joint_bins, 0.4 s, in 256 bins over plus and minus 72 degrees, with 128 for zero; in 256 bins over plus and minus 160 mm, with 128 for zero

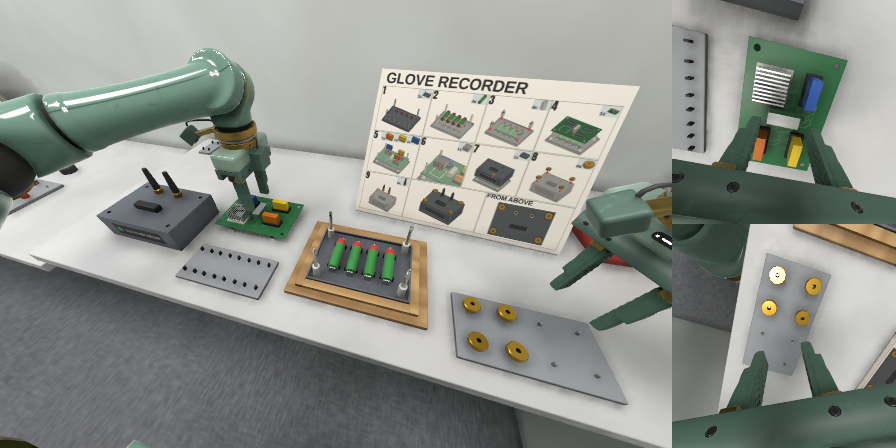R joints 148 54 -109 127 -97 106 -85, 430 -218 943, 0 0 -100, 87 50 0, 38. L joints 117 53 -89 98 137 -119 -4, 562 291 884, -1 0 -100, 100 -1 -1, 51. Torso joints 150. Base. Camera 237 22 1183, 68 19 -70, 27 -96 0

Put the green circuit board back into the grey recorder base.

128 128 128 128 128 128 128 88 126 128 128 128 126 130 127 119 128 128 128 128
